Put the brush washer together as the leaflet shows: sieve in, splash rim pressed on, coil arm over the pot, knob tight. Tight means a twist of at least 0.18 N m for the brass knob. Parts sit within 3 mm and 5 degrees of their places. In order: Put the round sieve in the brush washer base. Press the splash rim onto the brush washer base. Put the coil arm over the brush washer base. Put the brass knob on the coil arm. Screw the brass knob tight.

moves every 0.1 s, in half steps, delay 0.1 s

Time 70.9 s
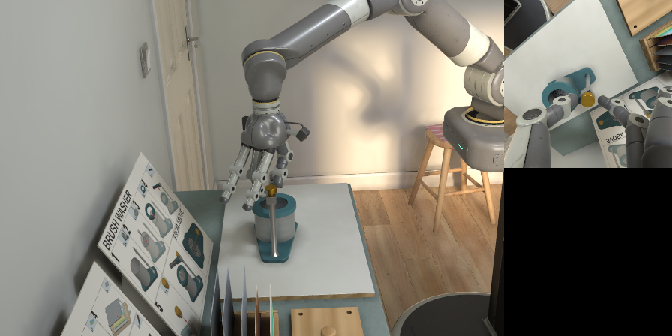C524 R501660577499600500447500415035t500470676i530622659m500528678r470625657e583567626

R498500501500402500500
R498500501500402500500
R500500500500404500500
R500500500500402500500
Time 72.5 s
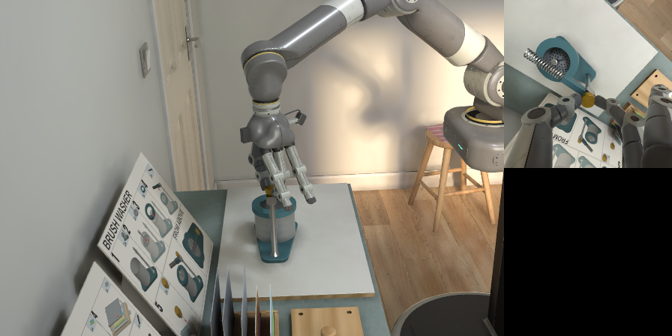C524 R500661577500600499543499410019t500478675i530612667m500520678r470615665e579568632

R500498500500586500500i500496502r500492505
R500498500500586500500i500492505r500493505
R502498499500586500500i500492505
R500498500500586500500i500493504r500496502
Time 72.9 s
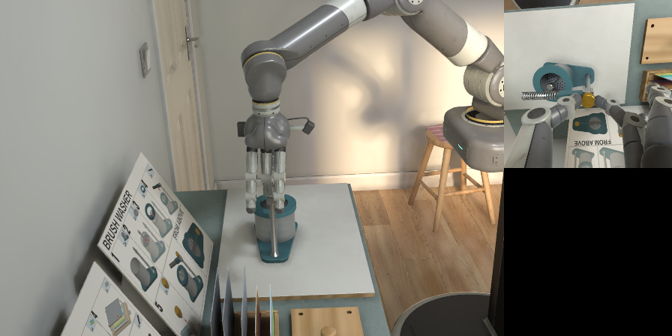C524 R501661577499600500477500403019t500478675i530605672m500520678r470607671e581568629

R500498500500586500500r500501499
R500498500500586500500i500498501r500502499
R502498499500584500500i500498501r500498501
R502498499500580500500i500498501r500498501
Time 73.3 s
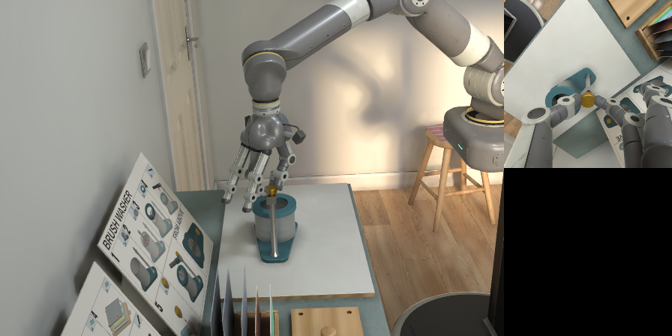C524 R501661577499600500422499438019t500478675i530600674m500520678r470607671e583567625

R500498500500574500500
R500498500502564499500i500498500r500499501
R500498500502548499500
R500498500500526500500i500498501r500499500
